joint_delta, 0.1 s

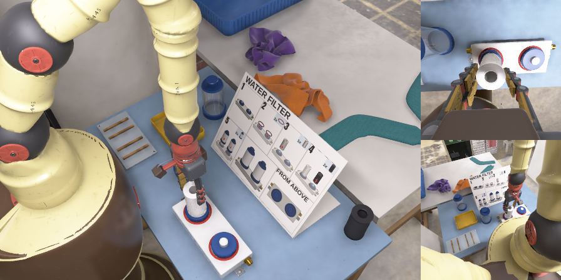R joints 7 31 17 136 0 -4 -20, 354 -36 157, 0 0 -100, 24 -97 0, 55. Torso joints 409. Camera 250 -620 1134, 17 59 -79, 93 -35 -6

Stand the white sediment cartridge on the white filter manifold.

R500502501499500499500519
